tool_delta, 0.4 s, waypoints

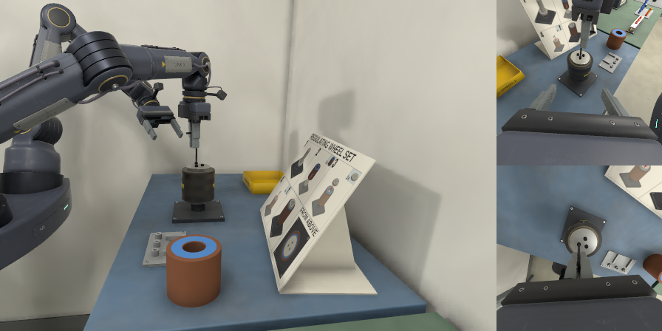R -154 146 890, 0 100 0, 60 0 -80, 4. L -266 139 1009, 56 61 -56, -70 0 -71, 88. Base. Camera 363, 1 23 97, 100 -4 0

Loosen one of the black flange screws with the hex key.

R501497493499500565496 L500500500
